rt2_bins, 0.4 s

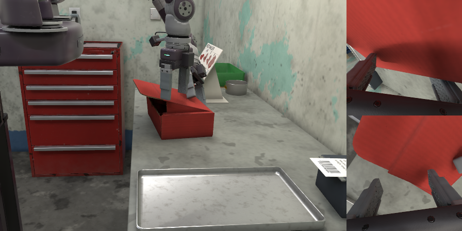R 397 -109 137, -3 2 -100, 72 69 -1, 80. L 501 -1 79, 0 -68 -73, 60 59 -54, 94. Base. Camera 176 -943 358, 24 92 -32, 97 -24 3

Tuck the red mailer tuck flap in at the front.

0 108 158 165 123 120 189 147 128 128 128 128 128 128 1 128 128 128
